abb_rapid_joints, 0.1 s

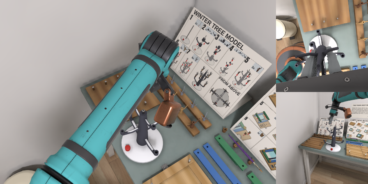R joints 32 -7 95 12 88 117, 543 -243 265, 16 16 -98, 52 -86 -6, 21. Base. Camera 67 -217 925, 58 -1 -81, -2 -100 0
MoveAbsJ [31.9,-6.6,95.3,12.5,88.2,117.3], vmax, fine, tool0;
g_MoveTo 20.9;
Set_base [0.0,0.0,0.0];

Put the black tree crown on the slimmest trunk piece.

MoveAbsJ [36.9,-12.7,99.6,12.8,87.8,114.6], vmax, fine, tool0;
g_MoveTo 0.0;
